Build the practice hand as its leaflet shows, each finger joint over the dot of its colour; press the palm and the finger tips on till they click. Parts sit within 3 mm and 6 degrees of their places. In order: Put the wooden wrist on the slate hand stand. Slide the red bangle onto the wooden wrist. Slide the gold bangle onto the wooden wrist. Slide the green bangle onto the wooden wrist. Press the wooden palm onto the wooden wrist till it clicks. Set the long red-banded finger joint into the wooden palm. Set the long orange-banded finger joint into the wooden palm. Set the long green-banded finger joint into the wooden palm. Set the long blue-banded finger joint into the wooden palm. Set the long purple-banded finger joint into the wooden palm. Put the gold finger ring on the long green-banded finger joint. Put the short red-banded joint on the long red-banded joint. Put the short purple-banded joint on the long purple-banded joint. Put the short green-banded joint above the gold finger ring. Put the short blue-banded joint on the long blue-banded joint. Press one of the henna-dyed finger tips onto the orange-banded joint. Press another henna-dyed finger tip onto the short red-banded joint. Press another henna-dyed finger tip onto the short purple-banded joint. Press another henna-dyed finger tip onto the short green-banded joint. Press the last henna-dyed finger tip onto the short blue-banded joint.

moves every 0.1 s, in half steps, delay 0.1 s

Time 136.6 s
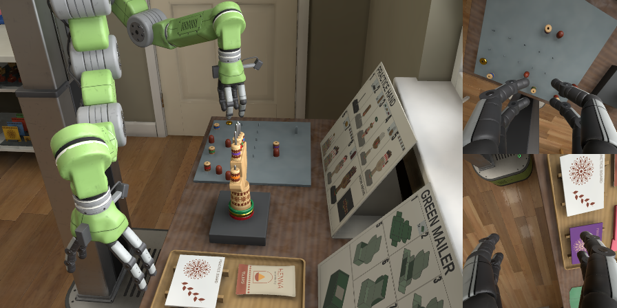C533 R438661409500600502594501466126t518426647i518574647m482574647r482426647e426625479 L495658557500600499521499402034t518525646i518475646m482475646r482525647e436609601

L498556597502536499500
L498554597501536498500
L498554597500538500500
L499550591502538499500
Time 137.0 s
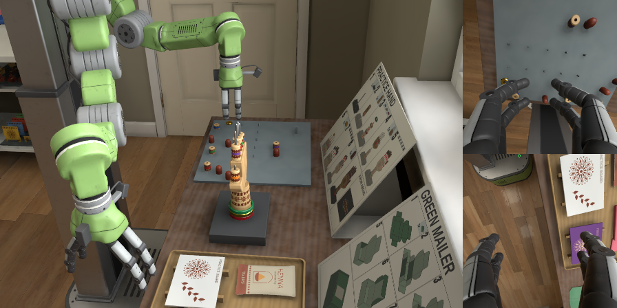C533 R438661409500600501594501466126t518426647i518574647m482574647r482426647e426625479 L495668575500600499497499400034t518525646i518475646m482475646r482525647e425611606

L500544581502536499500
L500536564502536499500
L501528550502538499500
L499520535502538499500
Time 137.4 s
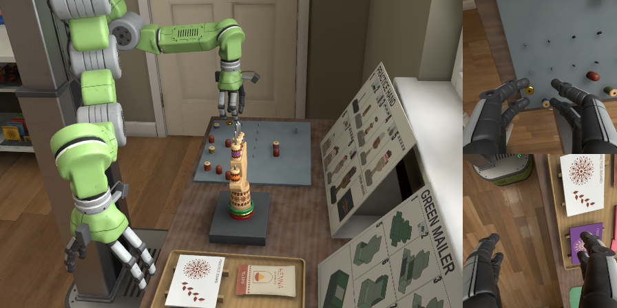C533 R438661409500600501594501466126t518426647i518574647m482574647r482426647e426625479 L495679594500600499465499406034t518525646i518475646m482475646r482525647e419612604

L498512522500536500500
L499506512500522500500
L501502504
hold
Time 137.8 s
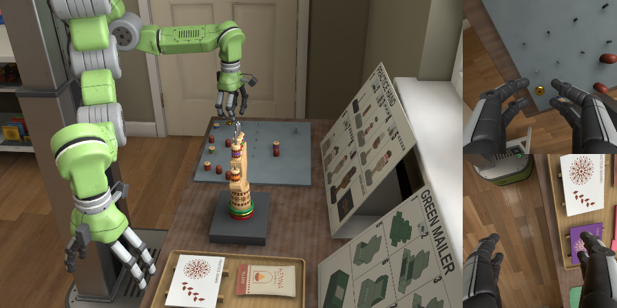C533 R438661409500600501594501466126t518426647i518574647m482574647r482426647e426625479 L495681598500600499447499415034t518525646i518475646m482475646r482525647e419612602

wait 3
L500500500
hold
hold
L502510501t500498500i500502500m500502500r500498500
L502520501t500497499i500504499m500504499r500496499e502514501
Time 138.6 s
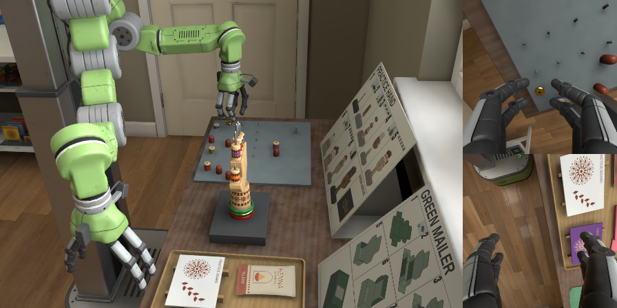C533 R438661409500600501594501466126t518426647i518574647m482574647r482426647e426625479 L496682597500600500447500415034t518525646i518475646m482475646r482525647e419612603

L500526500t500494499i500509498m500508498r500491498
L500526500t500499500i500501500m500501500r500498500
L499520502t500501501i500498501r500502501
L498514501
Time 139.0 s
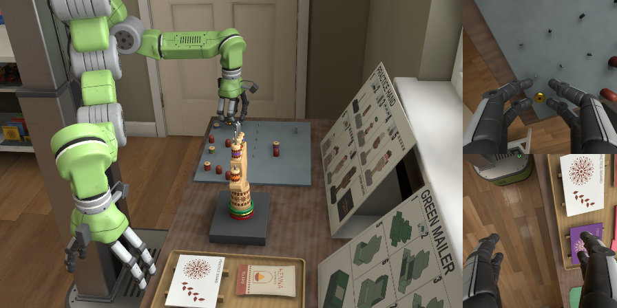C533 R438661409500600502594501466126t518426647i518574647m482574647r482426647e426625479 L496687597500600500447500415025t518521646i518480646m482480646r482520646e420615603

Lm500498501
hold
Lt500497500i500502500m500502500r500497500
Lt500495500i500505500m500505500r500495500
Lt500495500r500495500
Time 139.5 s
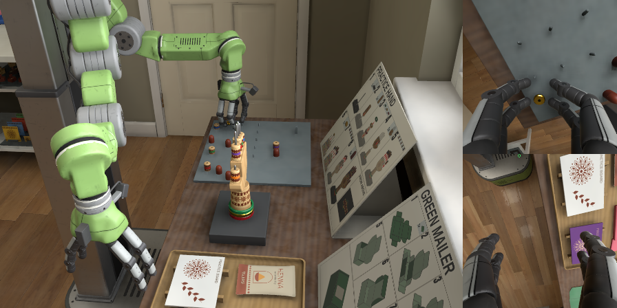C533 R438661409500600501594501466126t518426647i518574647m482574647r482426647e426625479 L496688597500600500447500415028t518522647i518478647m482477647r482522647e420615603

Lt500495500i500505500m500505500r500495500
Lt500495500i500505500m500505500r500495500
Lt500495500i500505500m500505500r500495500
Lt500495500i500505500m500502500r500498500
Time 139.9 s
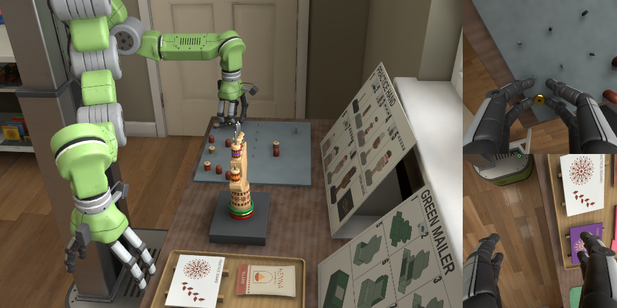C533 R438661409500600501594501466126t518426647i518574647m482574647r482426647e426625479 L496688597500600500447500415015t518515647i518484647m482483647r482516647e420615603

Lt500495500i500505500m500500499r500500499
Lt500495500i500505500m500500499r500500499
Lt500495500i500505500
Lt500495500i500506500
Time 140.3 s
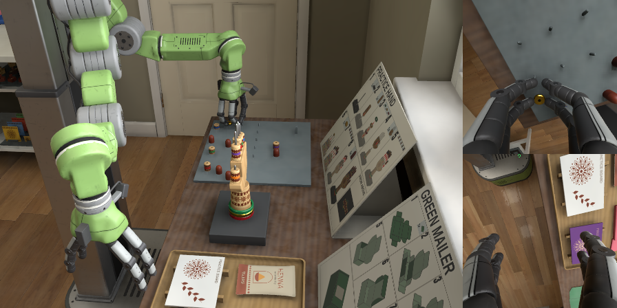C533 R438661409500600501594501466126t518426647i518574647m482574647r482426647e426625479 L496688597500600500447500415004t518509647i518489647m482483646r482516647e420615603

Li500506500m500499500
L500502500500502500500t500498498i500505497m500505498r500495498
L500502500t500494497i500510495m500510497r500490497
hold
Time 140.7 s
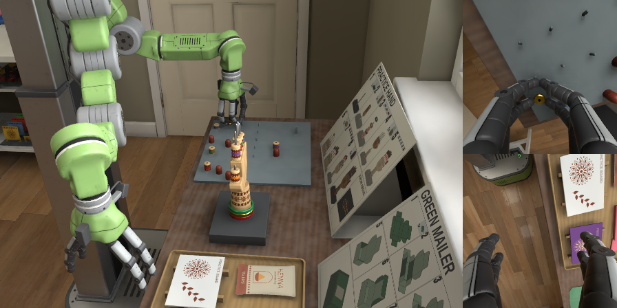C533 R438661409500600501594501466126t518426647i518574647m482574647r482426647e426625479 L496688597500600500447500415000t518506647i518492647m482484646r482516646e420615603

Lr500492498
hold
hold
L499500502
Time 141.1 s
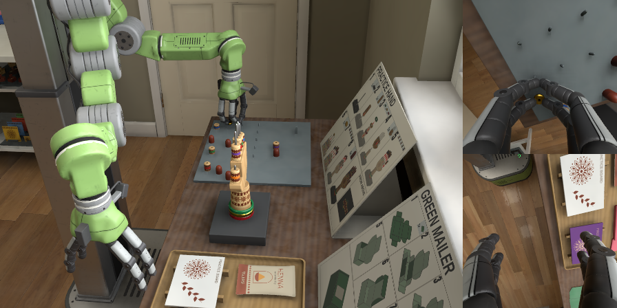C533 R438661409500600501594501466126t518426647i518574647m482574647r482426647e426625479 L496688597500600500446500416000t518505646i518493646m482487645r482511645e420615603

hold
hold
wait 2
Lt500498499i500505498m500503499r500497499
Lt500507499i500495499m500497500r500504500
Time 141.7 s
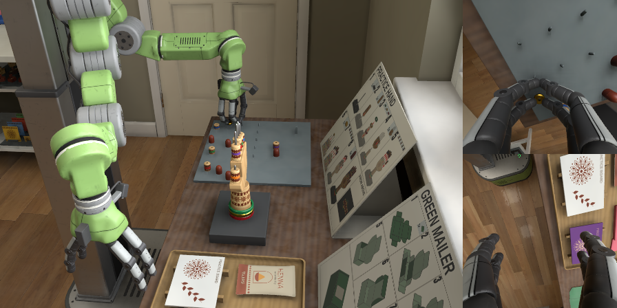C533 R438661409500600501594501466126t518426647i518574647m482574647r482426647e426625479 L496688597500600500446500416000t518505646i518493646m482488645r482511645e420615603

Lt500515500i500487500m500492501r500509501
Lt500515500i500486500m500491501r500510501
Lt500510501i500489501m500493501
hold
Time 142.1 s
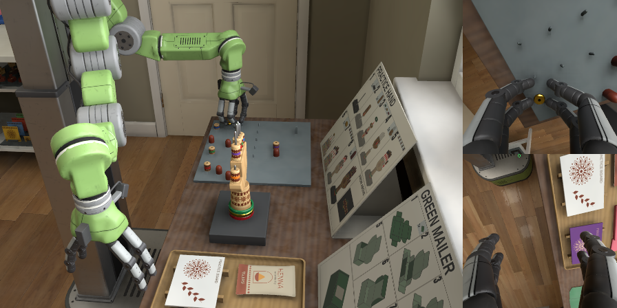C533 R438661409500600501594501466126t518426647i518574647m482574647r482426647e426625479 L496688597500600500446500416022t518520646i518482646m482481646r482519646e420615603

hold
hold
L500502500
L500506500
L499506502
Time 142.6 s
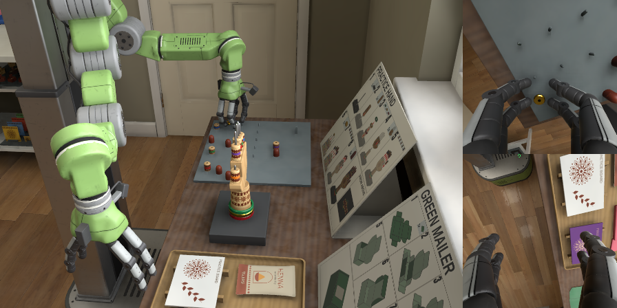C533 R438661409500600501594501466126t518426647i518574647m482574647r482426647e426625479 L496688597500600500446500416027t518522647i518479646m482479646r482521646e420615603

L499504502
hold
Lt500495500i500504500m500504500r500496500
hold
Lt500494500i500504500m500504500r500496500
Lt500494499i500504500m500504500r500496500
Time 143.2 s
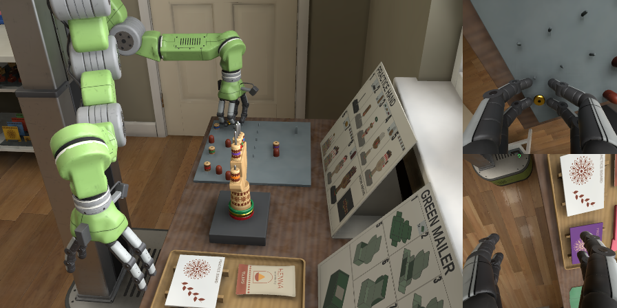C533 R438661409500600501594501466126t518426647i518574647m482574647r482426647e426625479 L496688597500600499446500416022t518519647i518481646m482481646r482519646e420615603

Li500504500m500504500r500496500
Lt500495500i500504500m500504500r500496500
Lt500496500i500504500m500499500r500501500
Lt500496500i500505500m500499500r500501500
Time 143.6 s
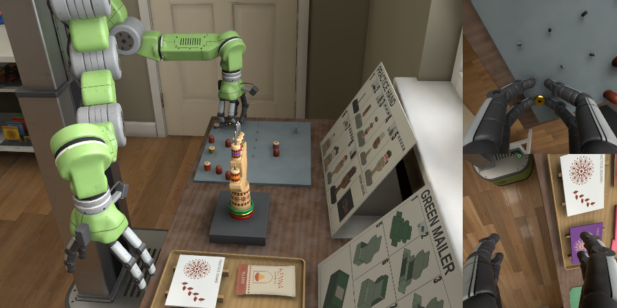C533 R438661409500600501594501466126t518426647i518574647m482574647r482426647e426625479 L496688597500600500446500416012t518513646i518485646m482484646r482516647e420615603

Lt500495500i500499500
Li500499500
Lt500496500
Lt500499500i500503500m500502500r500498500
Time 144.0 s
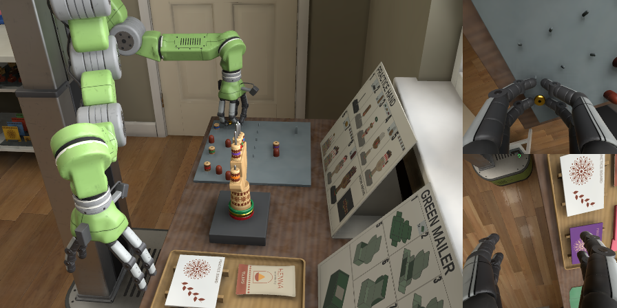C533 R438661409500600501594501466126t518426647i518574647m482574647r482426647e426625479 L496688597500600500446500416005t518508646i518486646m482483646r482517646e420615603

Lt500497498i500508498m500507498r500493498
Lt500497498i500509497m500509497r500492497
Lt500496498i500509497m500509497r500492497
Lm500508498
L498502499500500500500
hold
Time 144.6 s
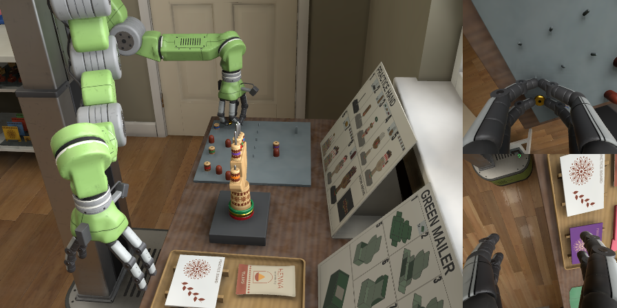C533 R438661409500600501594501466126t518426647i518574647m482574647r482426647e426625479 L496689597500600500446500416000t518504645i518490645m482485646r482515646e420615603

hold
Le498508499
L498500499
Re500498500 L498496499r500493498e498512499
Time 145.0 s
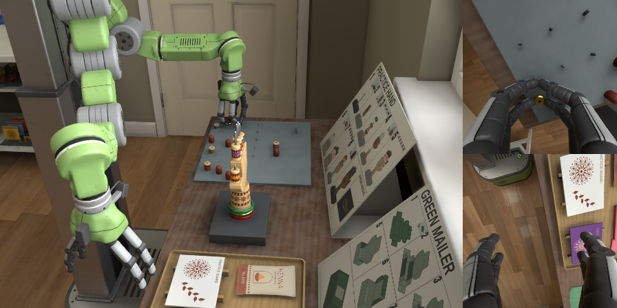C533 R438661409500600501594501466126t518426647i518574647m482574647r482426647e426625479 L496689597500600500447500416000t518504645i518491645m482485646r482515646e420616603

Re500496500 L500492500e498512499
Re500496500 L501484498m500506498r500494499e498508499
L500470494
L501458482500488500500
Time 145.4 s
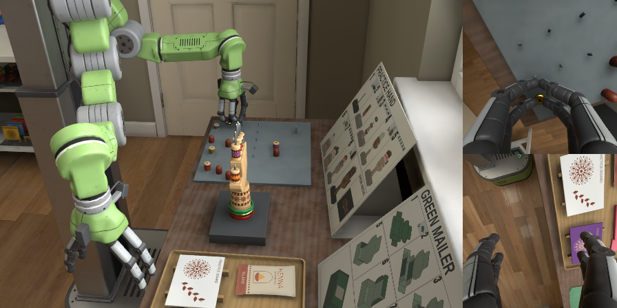C533 R438661409500600501594501466126t518426647i518574647m482574647r482426647e426624479 L496687597500600500446500416000t518504645i518491645m482488645r482512645e419618603

L500452467500474500500
L501448451500466500500
L503448435499462502500
L503450426498462501500
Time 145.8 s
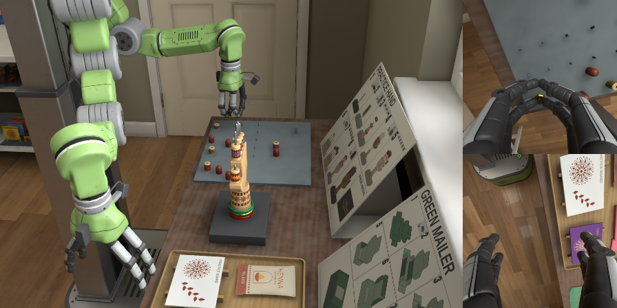C533 R438661409500600501594501466126t518426647i518574647m482574647r482426647e426624479 L496676590501600500461501408000t518504645i518491645m482488645r482512646e420616605

L502452422498462499500
L502454420500462500500
L504456420499462502500
L504456420498464501500
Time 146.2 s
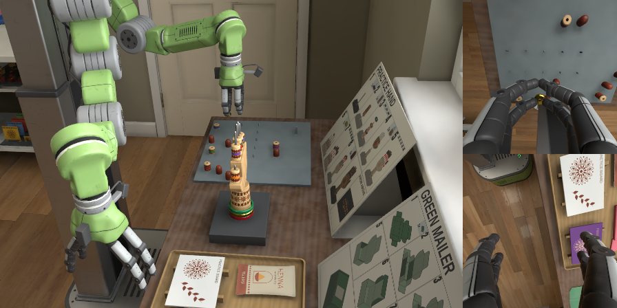C533 R438661409499600501594501466126t518426647i518574647m482574647r482426647e426624479 L496666573501600501489501401000t518504645i518491645m482488645r482512646e428615605

L504458420498464501500
L504456420498462499500
L504456422498462499500
L502456422498464499500
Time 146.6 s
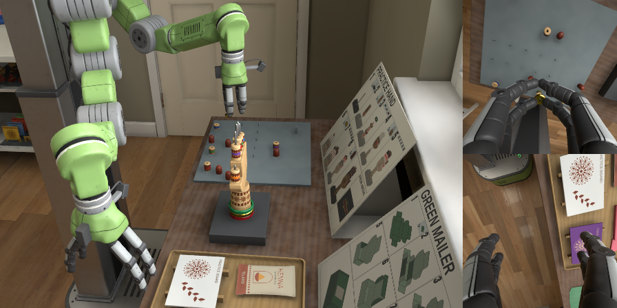C533 R438661409499600501594501466126t518426647i518574647m482574647r482426647e426624479 L498656555501600501517501401000t518504645i518491645m482488645r482512646e438614599

L504456422498464499500
L502456422498462501500
L502456422498462501500
L502456422498464499500
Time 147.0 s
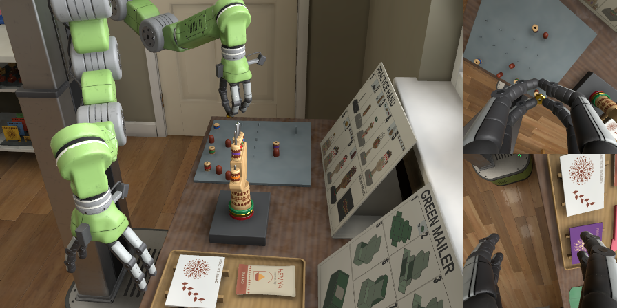C533 R438661409499600501594501466126t518426647i518574647m482574647r482426647e426624479 L498647537500600501544501410000t518504645i518491645m482488645r482512646e448609589

L500456421498464499500
L500454421498464499500
L502452422498464499500
L502452422498464499500
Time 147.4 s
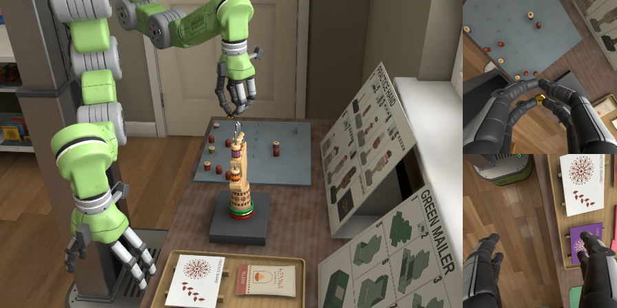C533 R438661409499600501594501466126t518426647i518574647m482574647r482426647e426624479 L499638519500600501567501426000t518504645i518491645m482488645r482512646e455602576

L499452423498462499500
L499454425498462499500
L500458430498464499500
L500466438499464498500
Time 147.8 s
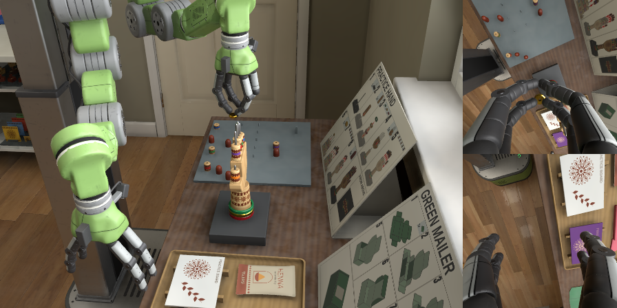C533 R438661409499600501594501466126t518426647i518574647m482574647r482426647e426624480 L499628501500600501586501448000t518504645i518491645m482488645r482512646e461592562

L500472446499462498500e512468455
L500480454496462499500e509472465
L500486461496464499500e508480471
L500494475498476499500e506488479
